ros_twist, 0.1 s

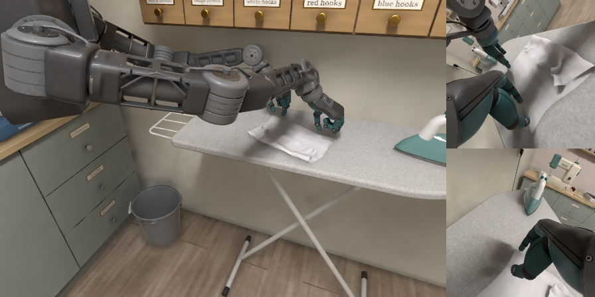R 757 -143 919, 13 16 -98, 70 -71 -2, 20, tips 15 22 124, 15 71 125, 6 44 74, -10 40 66. L 671 36 917, 19 10 -98, -41 91 2, 17, tips 15 -24 125, 15 -69 126, 6 -43 75, -10 -40 66. Base. Camera 187 -823 1407, 24 79 -56, 95 -32 -4

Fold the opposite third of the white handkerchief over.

right_twist: {linear: {x: -0.003, y: 0.000, z: -0.050}, angular: {x: 0.03, y: -0.02, z: 0.06}}
right_gripper: {position: 0.020}
right_thumb: {thumb_x: 0.000, thumb_y: 0.000, thumb_z: 0.000}
right_index: {index_x: 0.000, index_y: 0.000, index_z: 0.000}
right_middle: {middle_x: 0.000, middle_y: 0.000, middle_z: 0.000}
right_ring: {ring_x: 0.000, ring_y: 0.000, ring_z: 0.000}
left_twist: {linear: {x: -0.002, y: -0.005, z: -0.047}, angular: {x: 0.00, y: 0.00, z: 0.00}}
left_gripper: {position: 0.017}
left_thumb: {thumb_x: 0.000, thumb_y: 0.000, thumb_z: 0.000}
left_index: {index_x: 0.000, index_y: 0.000, index_z: 0.000}
left_middle: {middle_x: 0.000, middle_y: 0.000, middle_z: 0.000}
left_ring: {ring_x: 0.000, ring_y: 0.000, ring_z: 0.000}
cmd_vel: {linear: {x: 0.000, y: 0.000}, angular: {z: 0.00}}
